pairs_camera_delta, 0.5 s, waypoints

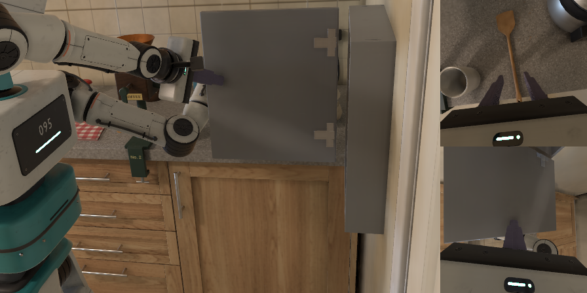R -8 -150 1206, 54 4 84, -17 98 7, 0. L 30 -63 1655, 13 75 64, 97 2 -22, 57. Camera 689, -7 -91 -42

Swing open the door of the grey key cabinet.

R: position x=+1 y=-3 z=+7 rotation rx=+0.1 ry=+0.5 rz=+0.2 grip=+1 | L: position x=+0 y=+0 z=+0
